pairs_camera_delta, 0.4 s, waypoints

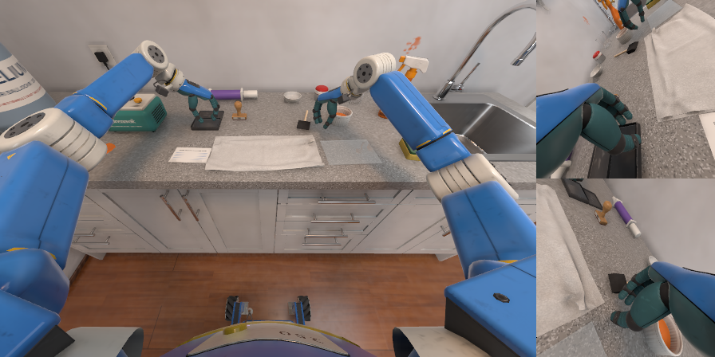R 194 -202 644, -1 66 76, -51 -65 56, 23, tips 15 28 124, 21 66 125, 4 66 126. L -225 -223 660, 0 66 75, -88 36 -32, 30, tips 15 -25 124, 21 -69 125, 4 -70 125. Base. Head 0 49. Camera 1324, 0 -66 -75

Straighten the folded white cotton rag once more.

R: position x=-35 y=+41 z=-9 rotation rx=+0.1 ry=+18.9 rz=+21.6 grip=+1 thumb thumb_x=+0 thumb_y=+0 thumb_z=+0 index index_x=+0 index_y=+0 index_z=+0 middle middle_x=+1 middle_y=+1 middle_z=+0 | L: position x=+0 y=+0 z=+0 grip=+1 thumb thumb_x=+0 thumb_y=+0 thumb_z=+0 index index_x=+0 index_y=+0 index_z=+0 middle middle_x=+0 middle_y=+0 middle_z=+0 | base forward=+0 left=+0 turn_left=+0.0
